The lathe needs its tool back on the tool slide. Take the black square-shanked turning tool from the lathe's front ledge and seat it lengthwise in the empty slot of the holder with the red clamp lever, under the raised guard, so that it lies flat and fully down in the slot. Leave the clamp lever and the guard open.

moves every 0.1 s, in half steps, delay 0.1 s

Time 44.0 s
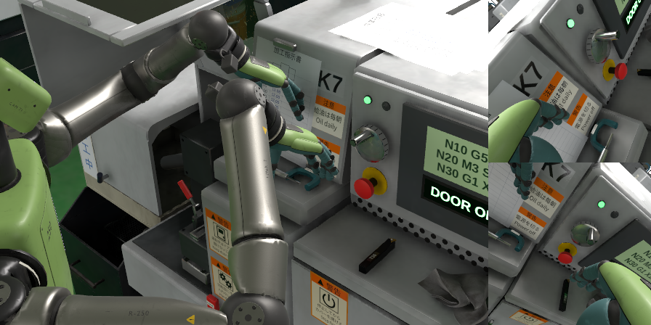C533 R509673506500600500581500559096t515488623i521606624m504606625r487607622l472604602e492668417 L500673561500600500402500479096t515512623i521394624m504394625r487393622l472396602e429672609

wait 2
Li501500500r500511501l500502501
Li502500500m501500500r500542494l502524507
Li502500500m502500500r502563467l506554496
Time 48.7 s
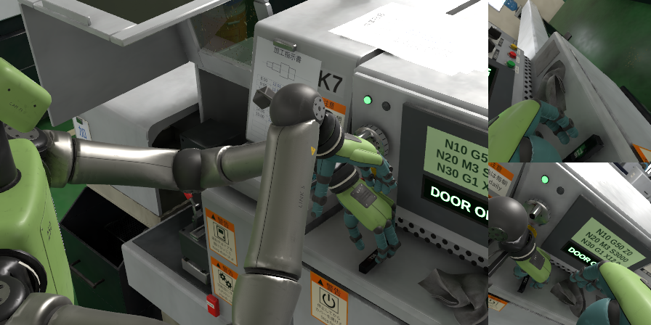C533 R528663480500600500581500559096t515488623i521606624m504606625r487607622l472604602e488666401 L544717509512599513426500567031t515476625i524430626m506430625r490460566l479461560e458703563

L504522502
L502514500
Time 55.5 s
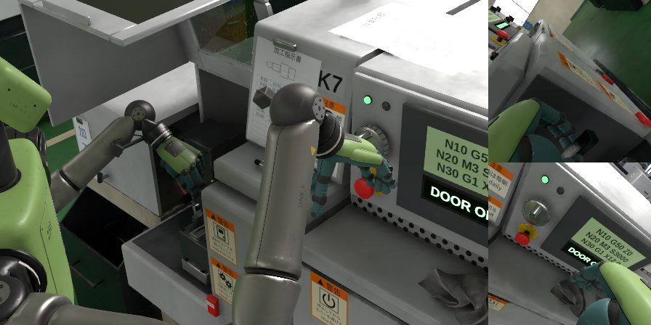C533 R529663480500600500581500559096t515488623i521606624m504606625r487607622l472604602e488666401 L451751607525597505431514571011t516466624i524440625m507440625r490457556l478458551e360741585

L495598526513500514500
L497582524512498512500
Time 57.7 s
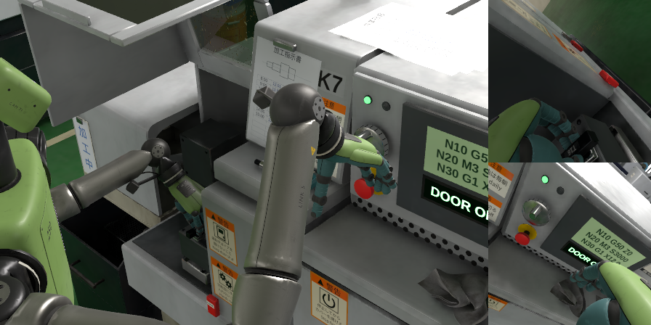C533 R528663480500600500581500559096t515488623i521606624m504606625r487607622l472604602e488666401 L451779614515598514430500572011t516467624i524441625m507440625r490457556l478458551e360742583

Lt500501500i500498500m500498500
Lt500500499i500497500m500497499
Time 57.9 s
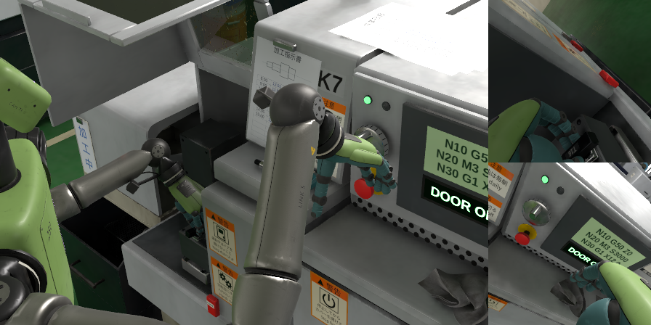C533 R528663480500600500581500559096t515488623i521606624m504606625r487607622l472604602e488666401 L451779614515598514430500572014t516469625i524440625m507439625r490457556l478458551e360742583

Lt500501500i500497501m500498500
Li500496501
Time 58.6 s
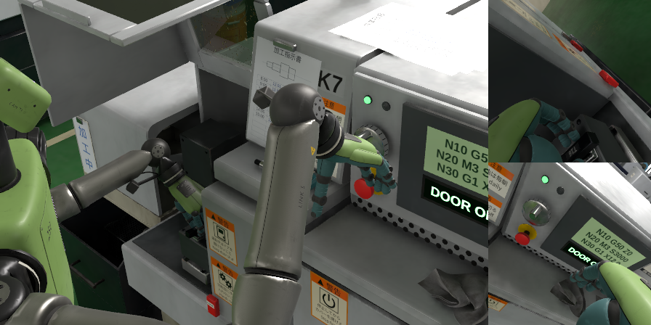C533 R529663480500600500581500559096t515488623i521606624m504606625r487607622l472604602e488666401 L451779614515598514430500572024t515472625i524432626m507434625r490459559l478460554e360742582

L465500467i500502500l500500503
L461500461i500503500r500499503l500500503
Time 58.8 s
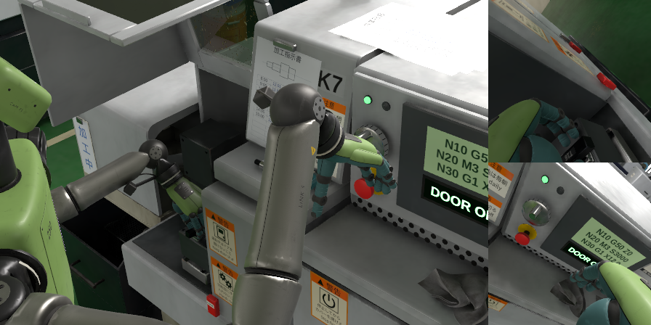C533 R528663480500600500581500559096t515488623i521606624m504606625r487607622l472604602e488666401 L448779611515598514430500572025t515473625i524432626m506434625r490460563l479461557e356743579

L461500465r500500502
L463500477r500500502
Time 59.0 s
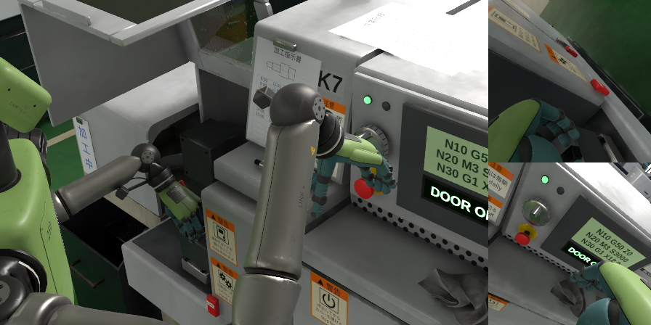C533 R529663480500600500581500559096t515488623i521606624m504606625r487607622l472604602e488666401 L443779606515598514430500572024t515473625i524434626m506434625r490459564l479461558e351743576

L470502493
L478502511l500500501
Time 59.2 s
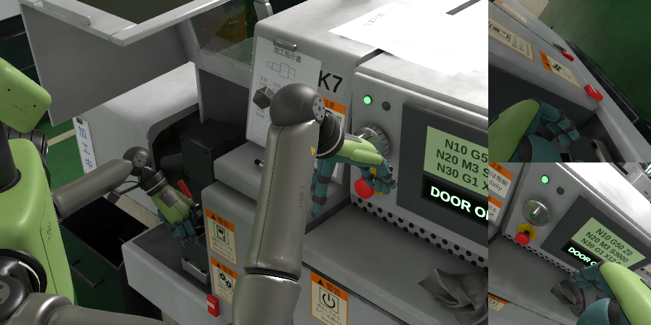C533 R529663480500600500581500559096t515488623i521606624m504606625r487607622l472604602e488666401 L440779604515598514430500572024t515473625i524434626m506434625r490460565l479461559e348743574

L493500520
L507500520
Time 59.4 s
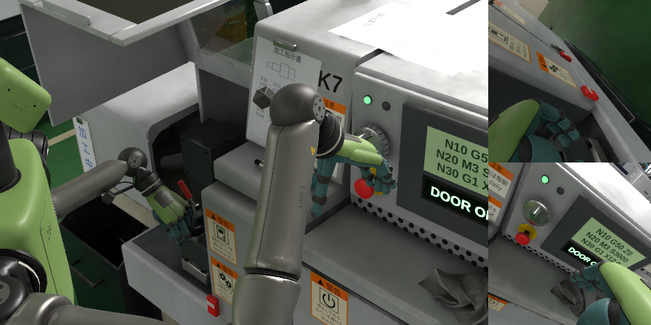C533 R528663480500600500581500559096t515488623i521606624m504606625r487607622l472604602e488666401 L438779606515598514430500572024t515473625i524434626m506434625r490460566l478461559e347742575

L513500516
L515498513
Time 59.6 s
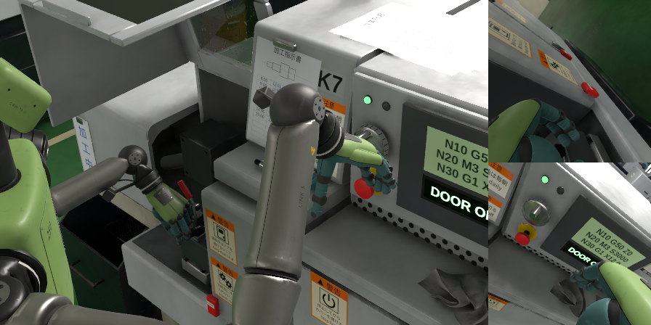C533 R529663480500600500581500559096t515488623i521606624m504606625r487607622l472604602e488666401 L439779608515598514430500572024t515473625i524434626m506434625r490460566l478461560e349742577

L515498513
L515500513
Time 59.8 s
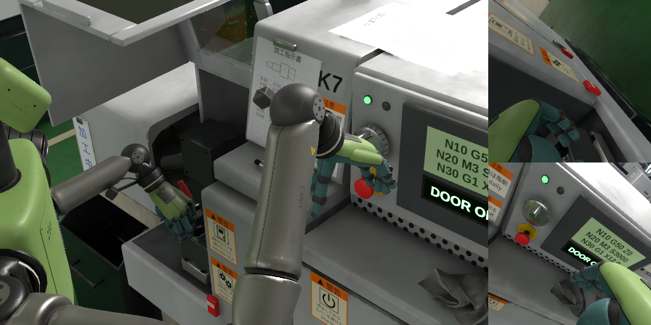C533 R528663480500600500581500559096t515488623i521606624m504606625r487607622l472604602e488666401 L441779610515598514430500572024t515473625i524434626m506434625r490460566l478461560e350742578

L515500513
L513500514
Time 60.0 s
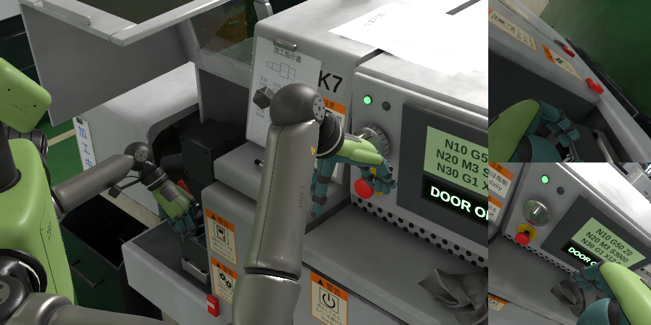C533 R529663480500600500581500559096t515488623i521606624m504606625r487607622l472604602e488666401 L442779611515598514430500572024t515473625i524434626m506434625r490460566l478461560e352742579

L510500512
hold
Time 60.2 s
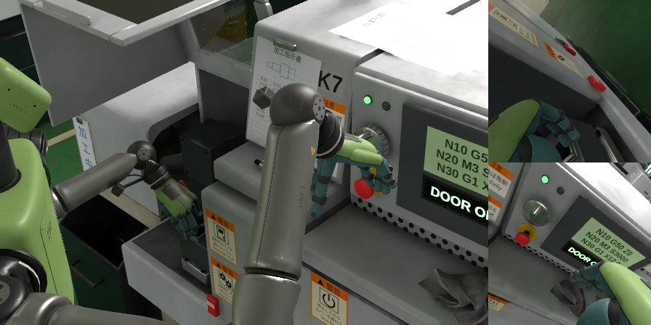C533 R529663480500600500581500559096t515488623i521606624m504606625r487607622l472604602e488666401 L443779612515598514430500572024t515473625i524434626m506434625r490460566l478461560e353742581

hold
hold
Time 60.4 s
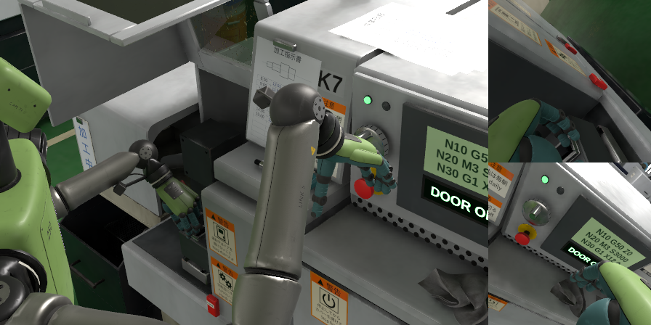C533 R529663480500600500581500559096t515488623i521606624m504606625r487607622l472604602e488666401 L444779613515598514430500572024t515473625i524434626m506434625r490460566l478461560e354741581

L496484494
L494468488502500496500t500501500i500498500m500498500e490502492
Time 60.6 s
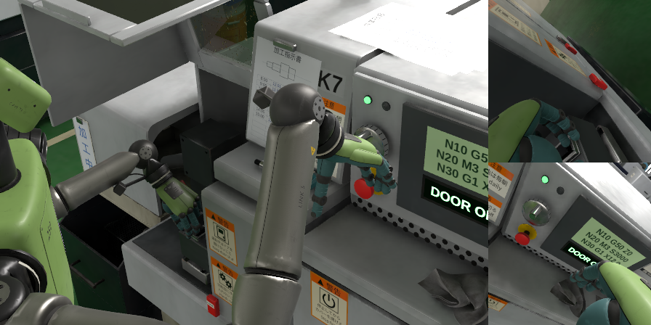C533 R529663480500600500581500559096t515488623i521606624m504606625r487607622l472604602e488666401 L443779613515598514430500572024t515473625i524434626m506434625r490460566l478461560e353741581

L501456486510500490500t500502500e489504484
L513450485515500485500
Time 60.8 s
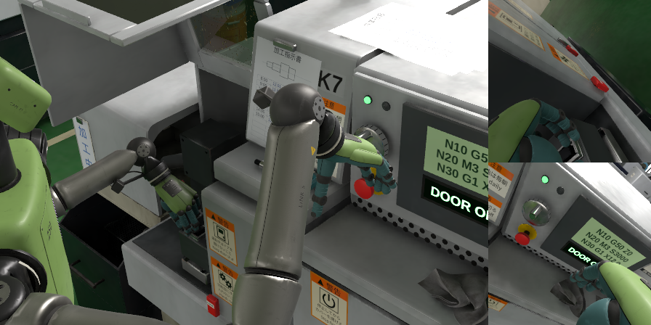C533 R528663480500600500581500559096t515488623i521606624m504606625r487607622l472604602e488666401 L443774611517597516430501572025t515473625i524433626m506433625r490460566l478461560e352742579

L522446487517500481500t500503500i500497500m500497500
L523448485519500481500t500501500i500499500m500499500
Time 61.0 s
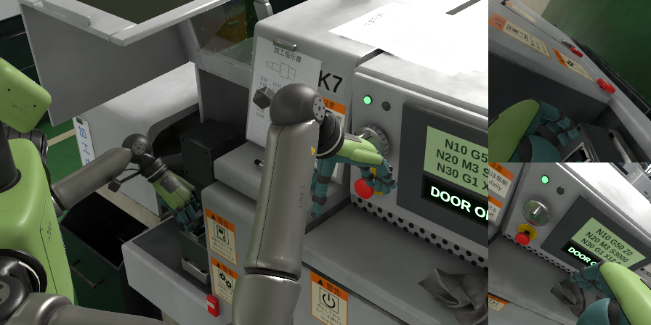C533 R529663480500600500581500559096t515488623i521606624m504606625r487607622l472604602e488666401 L446767610525594524430500572028t515475625i524432626m507432625r490460566l478461560e351742577

L518456487517500483500t500503500i500497500m500497500
L514466491512500488500
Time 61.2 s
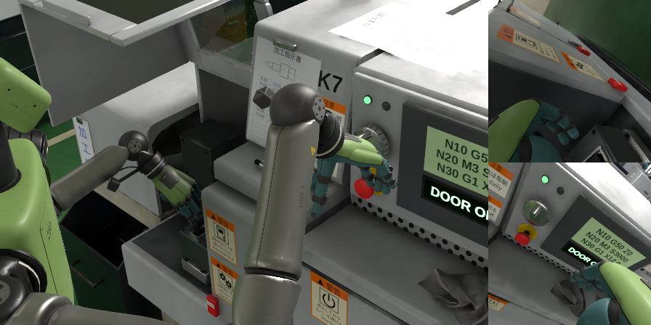C533 R528663480500600500581500559096t515488623i521606624m504606625r487607622l472604602e488666401 L448763609530591529430500572030t515475625i524431626m507431625r490460566l478461560e350743576

L508482496506500492500
hold
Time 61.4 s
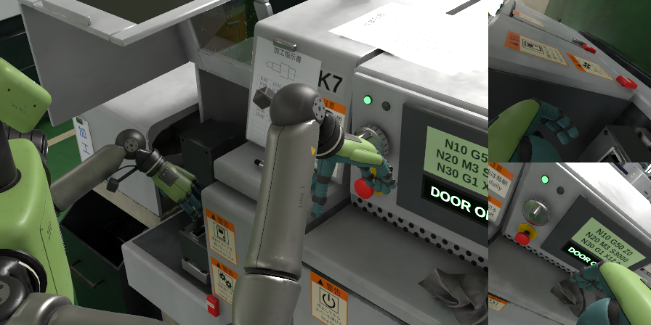C533 R528663480500600500581500559096t515488623i521606624m504606625r487607622l472604602e488666401 L449759608533588533430500572033t515477625i524429626m507429625r490460566l478461560e350743575

L500500500500500500500
hold
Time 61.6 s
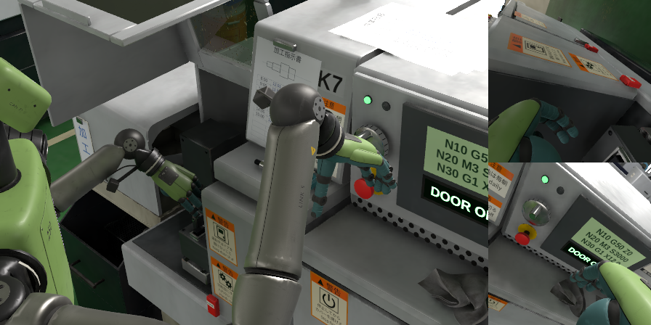C533 R528663480500600500581500559096t515488623i521606624m504606625r487607622l472604602e488666401 L449759608534588533430500572034t515478625i524429626m507429625r490460566l478461560e350743575

hold
hold
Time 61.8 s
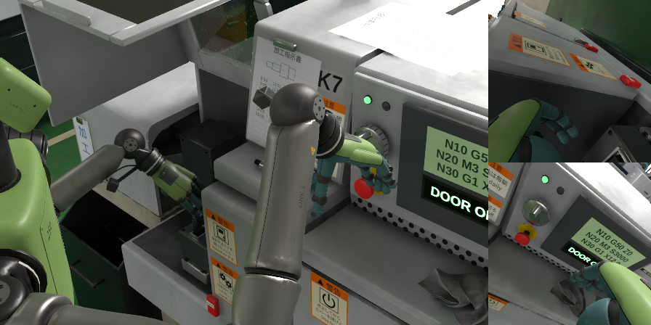C533 R529663480500600500581500559096t515488623i521606624m504606625r487607622l472604602e488666401 L449759608534588533430500572034t515478625i524429626m507429625r490460566l478461560e350743575

hold
hold
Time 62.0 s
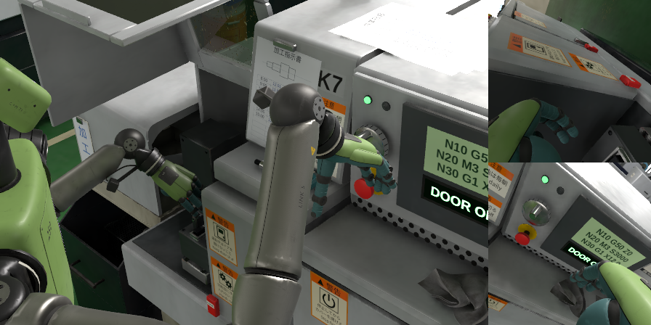C533 R528663480500600500581500559096t515488623i521606624m504606625r487607622l472604602e488666401 L449759608534588533430500572034t515478625i524429626m507429625r490460566l478461560e350743575

hold
hold
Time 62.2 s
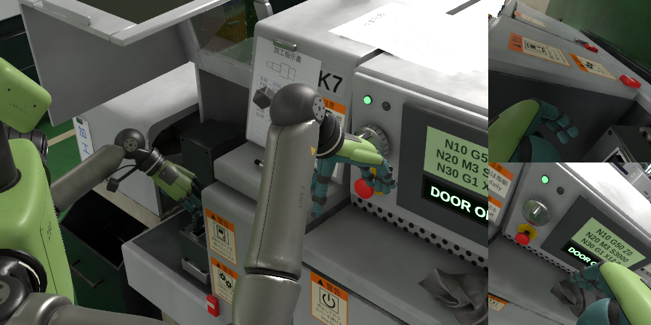C533 R529663480500600500581500559096t515488623i521606624m504606625r487607622l472604602e488666401 L449759608534588533430500572034t515478625i524429626m507429625r490460566l478461560e350743575

hold
hold
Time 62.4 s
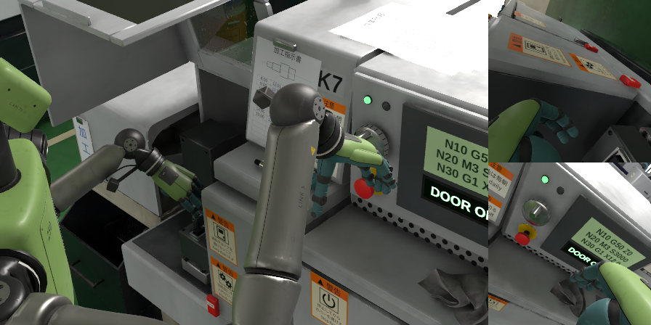C533 R529663480500600500581500559096t515488623i521606624m504606625r487607622l472604602e488666401 L449759608534588533430500572034t515478625i524429626m507429625r490460566l478461560e350743575

done
